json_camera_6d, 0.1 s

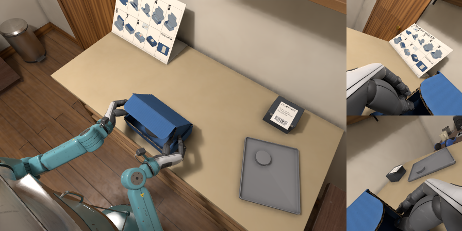R 14 87 785, 20 -70 69, 95 30 2, 1, tips 13 37 124, 22 51 126, 3 54 126. L -160 -39 854, 88 -21 43, 44 70 -57, 2, tips 14 -38 125, 22 -55 125, 6 -56 127. Base. Camera 833, 1 -49 -87
{"right": {"position": [0.014, 0.087, 0.785], "rotation": [0.218, -0.651, -0.727, 0.955, 0.296, 0.022], "gripper": 0.001, "thumb": [0.013, 0.037, 0.124], "index": [0.022, 0.051, 0.126], "middle": [0.003, 0.054, 0.126]}, "left": {"position": [-0.160, -0.039, 0.854], "rotation": [0.183, -0.686, -0.704, 0.440, 0.698, -0.565], "gripper": 0.002, "thumb": [0.014, -0.038, 0.125], "index": [0.022, -0.055, 0.125], "middle": [0.006, -0.056, 0.127]}, "base": [0.000, 0.000, 0.000]}

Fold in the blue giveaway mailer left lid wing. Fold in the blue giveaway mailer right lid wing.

{"right": {"position": [0.014, 0.088, 0.791], "rotation": [0.232, -0.664, -0.711, 0.955, 0.294, 0.037], "gripper": 0.000, "thumb": [0.020, 0.055, 0.118], "index": [0.019, 0.037, 0.120], "middle": [0.005, 0.044, 0.121]}, "left": {"position": [-0.157, -0.036, 0.858], "rotation": [0.190, -0.694, -0.694, 0.428, 0.695, -0.578], "gripper": 0.004, "thumb": [0.014, -0.037, 0.125], "index": [0.022, -0.055, 0.125], "middle": [0.007, -0.058, 0.127]}, "base": [0.000, 0.000, 0.000]}
